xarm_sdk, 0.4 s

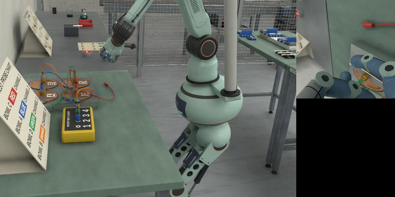R 406 -109 182, 17 -70 -69, 49 67 -56, 26, tips 0 29 103, 15 9 146, -15 9 146. Base. Camera 641 1574 689, -24 -89 -39, -97 24 5
arm.set_servo_cartesian([405.8, -109.3, 181.8, -140.9, 27.4, 164.2])
arm.set_gripper_position(157)
arm.move_thumb(0.0, 28.6, 102.8)
arm.move_index(14.9, 8.5, 146.4)
arm.move_middle(-15.3, 8.7, 146.1)
base.move(0.0, 0.0, 0.0)

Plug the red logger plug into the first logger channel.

arm.set_servo_cartesian([395.8, -121.0, 144.8, -136.4, 15.2, 177.8])
arm.set_gripper_position(155)
arm.move_index(14.7, 8.6, 146.5)
arm.move_middle(-15.4, 8.1, 145.9)
base.move(-0.1, 0.2, 0.0)
